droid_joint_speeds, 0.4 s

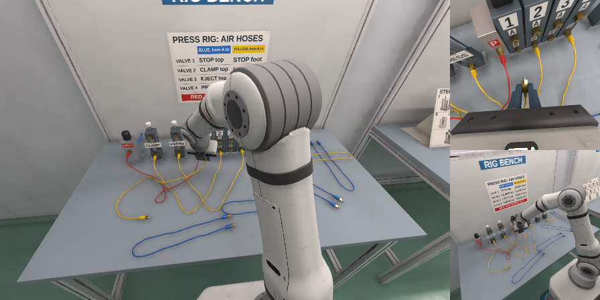R joints -23 20 111 -29 32 60, 588 160 908, 41 -11 -91, -25 -97 0, 13. Torso joints 390. Base. Head -6 40. Camera 8 141 1431, 76 -8 -64, -10 -99 0

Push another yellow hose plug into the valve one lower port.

[0.24, 0.28, -0.13, 0.41, -0.37, -1.05, 1.00, 0.000, 0.000, 0.000, 0.000, 0.00, 0.00]
